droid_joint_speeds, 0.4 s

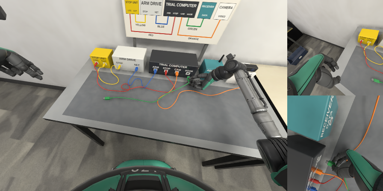R joints 28 35 -10 81 61 -78 120, 584 -276 60, 49 80 -35, -9 -35 -93, 3, tips 18 51 121, 24 72 128, 3 67 126, -10 41 66, -22 39 59. L joints 51 101 -43 123 78 -70 80, 424 400 239, 3 -32 -95, -69 -69 21, 20, tips 15 -29 124, 24 -64 126, 6 -64 125, -10 -40 66, -21 -39 60. Torso joints 281. Base. Head 0 49. Camera 114 0 526, 59 0 -80, 0 -100 0

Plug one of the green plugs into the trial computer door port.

[0.20, -0.08, -0.03, -0.35, 0.03, 0.06, -0.22, 1.00, 0.000, 0.000, 0.000, 0.000, 0.000, 0.000, 0.000, 0.000, 0.000, 0.000, 0.000, 0.000, 0.000, 0.000, 0.000, 0.00, 0.01, 0.00, 0.00, 0.00, 0.00, 0.00, 0.79, 0.000, 0.000, 0.000, 0.000, 0.000, 0.000, 0.000, 0.000, 0.000, 0.000, 0.000, 0.000, 0.000, 0.000, 0.000, 0.000, 0.000, 0.000, 0.000, 0.00, 0.00]
